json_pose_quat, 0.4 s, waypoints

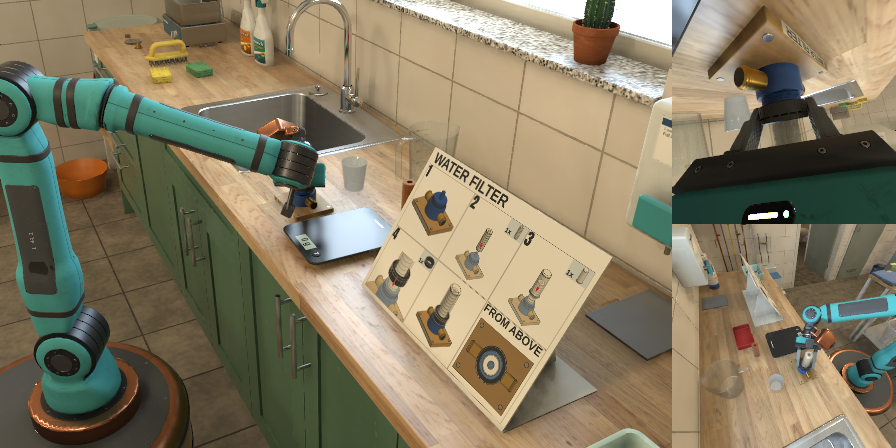R 609 -137 62, 46 67 -58, -82 57 0, 58. Base. Camera -83 -1381 771, 46 73 -50, 85 -53 0
{"arm": {"position": [0.609, -0.137, 0.062], "rotation": [0.408, -0.413, 0.785, 0.214], "gripper": 0.058}, "base": [0.000, 0.000, 0.000]}

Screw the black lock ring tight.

{"arm": {"position": [0.611, -0.137, 0.062], "rotation": [0.436, -0.289, 0.839, 0.150], "gripper": 0.048}, "base": [0.000, -0.001, 0.000]}
